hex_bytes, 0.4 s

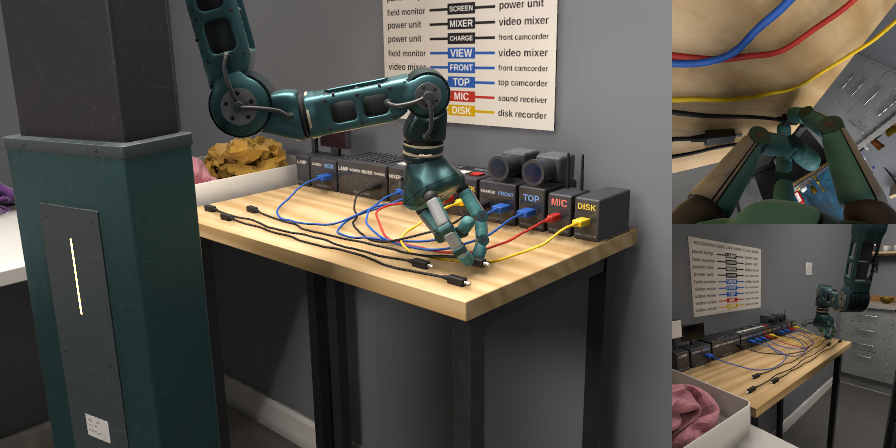R 174 332 1041, 38 82 -43, 53 -57 -62, 21, tips 0 29 107, 11 7 154, -12 7 154. Base. Camera 355, -1 26 97, 100 5 0

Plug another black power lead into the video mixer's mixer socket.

8945E44988049A358FF59800800800800800800800800800800800800
